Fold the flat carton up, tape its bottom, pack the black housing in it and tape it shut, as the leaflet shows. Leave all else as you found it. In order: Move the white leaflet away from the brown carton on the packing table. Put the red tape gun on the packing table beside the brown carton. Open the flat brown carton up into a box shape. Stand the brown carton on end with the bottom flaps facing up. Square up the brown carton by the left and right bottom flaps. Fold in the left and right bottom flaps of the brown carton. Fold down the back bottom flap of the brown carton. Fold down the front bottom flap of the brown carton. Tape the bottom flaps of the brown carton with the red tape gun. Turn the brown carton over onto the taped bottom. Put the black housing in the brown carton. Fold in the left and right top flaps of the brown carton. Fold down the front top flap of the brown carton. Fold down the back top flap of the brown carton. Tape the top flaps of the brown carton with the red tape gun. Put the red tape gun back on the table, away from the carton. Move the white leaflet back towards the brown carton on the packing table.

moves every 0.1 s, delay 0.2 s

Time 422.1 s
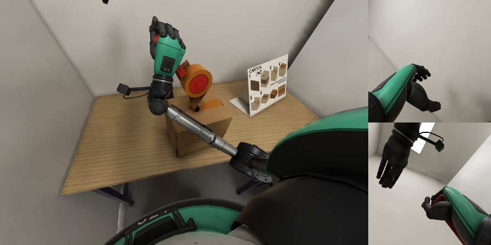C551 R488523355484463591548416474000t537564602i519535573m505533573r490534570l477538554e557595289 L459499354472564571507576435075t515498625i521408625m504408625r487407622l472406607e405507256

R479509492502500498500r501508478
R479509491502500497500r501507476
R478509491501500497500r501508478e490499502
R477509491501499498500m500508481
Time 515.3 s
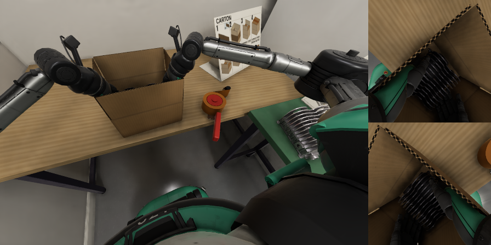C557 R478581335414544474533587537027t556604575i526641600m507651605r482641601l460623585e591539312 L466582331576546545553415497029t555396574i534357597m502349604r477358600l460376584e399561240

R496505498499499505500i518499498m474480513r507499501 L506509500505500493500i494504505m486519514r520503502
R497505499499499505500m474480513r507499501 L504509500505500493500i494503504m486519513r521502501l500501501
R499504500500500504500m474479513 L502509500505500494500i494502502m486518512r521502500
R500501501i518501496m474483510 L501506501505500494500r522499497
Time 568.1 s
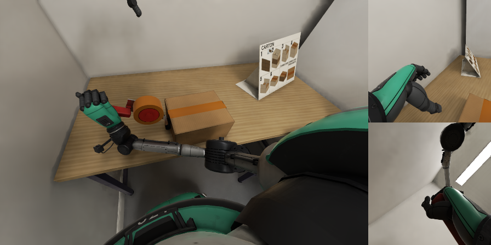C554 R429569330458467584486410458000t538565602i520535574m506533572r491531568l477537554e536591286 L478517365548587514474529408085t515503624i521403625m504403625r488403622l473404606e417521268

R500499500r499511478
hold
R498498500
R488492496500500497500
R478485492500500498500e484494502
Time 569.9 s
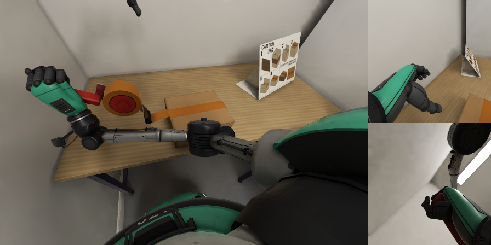C554 R415547325459466585491409459000t538565602i520535574m505533572r491531568l477537554e522577294 L478517365548587514474529408085t515503624i521403625m504403625r488403622l473404606e417521268

R509509504501500495500e514500509
R517518508501501493500e523503512
R522523511501501493500e527505511
R521522510501501493500t496508495
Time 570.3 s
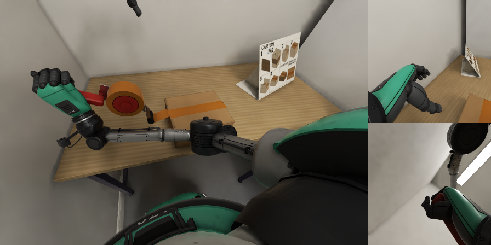C554 R418551327458467585488410459000t538565602i520535574m505533572r491531568l477537554e527578296 L478517365548587514474529408085t515503624i521403625m504403625r488403622l473404606e417521268

R518514508501501494500
R515507505501500495500r498511478
R514502504m500508481
R513501503500500497500
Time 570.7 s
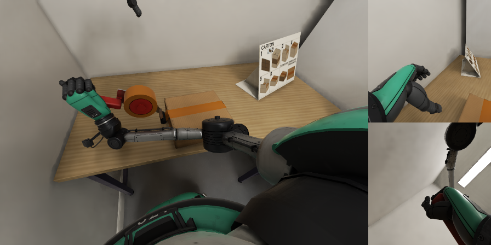C554 R426558331457468584482411457000t538565601i520535574m505533572r491531568l477537554e536580299 L478517365548587514474529408085t515503624i521403625m504403625r488403622l473404606e417521268

R509500502500501497500
hold
hold
hold
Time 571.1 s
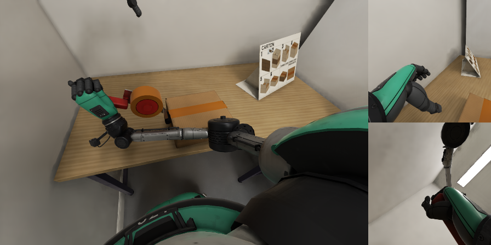C554 R430558331458467585483411457000t538565601i520535574m505533572r491531568l477537554e539581299 L478517365548586514474529408085t515503624i521403625m504403625r488403622l473404606e418521268

R501504502
R501508502
R502510502
R502510502501499495500
R502510501
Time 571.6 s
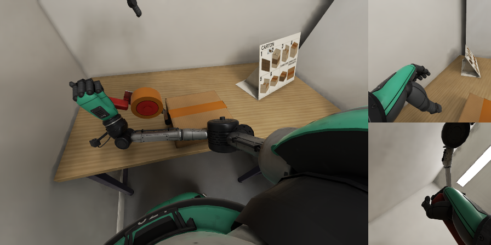C554 R430560331459467585483411458000t538565601i520535574m505533572r491531568l477537554e538581298 L478517365548587514474529408085t515503624i521403625m504403625r488403622l473404606e417521268

R502509501
R503509501
R502509501
R502510501e508498506
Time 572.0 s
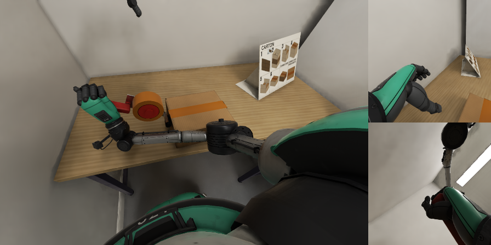C554 R430564331459467585484411457000t538565601i520535574m505533572r491531568l477537554e538582297 L478517365548587514474529408085t515503624i521403625m504403625r488403622l473404606e417521268

R503509502
R503506502
hold
hold
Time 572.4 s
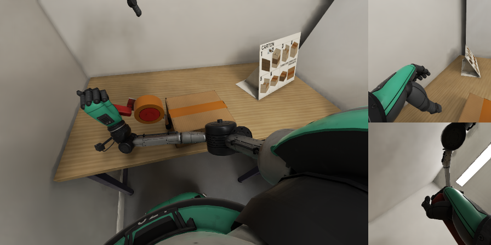C554 R431567331459467585484411458000t538565601i520535574m505533572r491531568l477537554e537582297 L478517365548587514474529408085t515503624i521403625m504403625r488403622l473404606e418521268

hold
R490495498500498495500
R480490494500498496500
R476484491500498498500
R478482492499499499500
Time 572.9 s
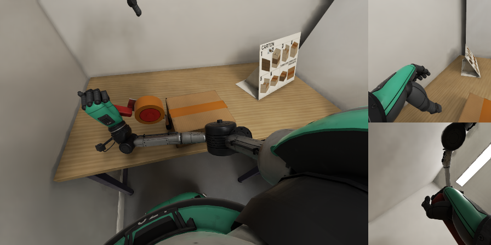C554 R428566330457467584485411457000t538565601i519535574m505533572r491531568l477537554e534582296 L478517365548587514474529408085t515503624i521403625m504403625r488403622l473404606e417521268

R482477494499500499500
R487474496499500500500e491492503
R489471497499500500500m500509482e492489506
R489471497499500500500t496508496e491484510
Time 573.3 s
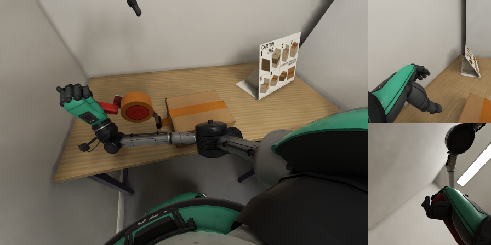C554 R419557327458467584487410458000t538565601i519535574m505533572r491531568l477537554e527579295 L478517365548587514474529408085t515503624i521403625m504403625r488403622l473404606e417521268

R487472496499500500500e488479511
R487475496499499500500e488478511
R491483498e493485508
R497493500500500498500
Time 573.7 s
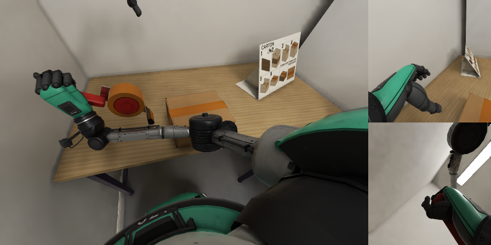C554 R415547326459466585490409459000t538565602i519535574m505533572r491531568l477537554e521572298 L478517365548587514474529408085t515503624i521403625m504403625r488403622l473404606e417521268

hold
hold
Rr499511478
Ri502507478
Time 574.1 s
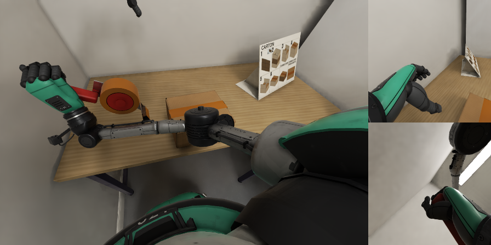C554 R413544326459466585491409459000t538565602i519535574m505533572r491531568l477537554e520570299 L478517365548587514474529408085t515503624i521403625m504403625r488403622l473404606e417521268

R503499501499500497500
R520493506494500493500
R540487513490501488500e556506525
R552484518488500485500e569502527
R554485520487498485500t496509495e569497521
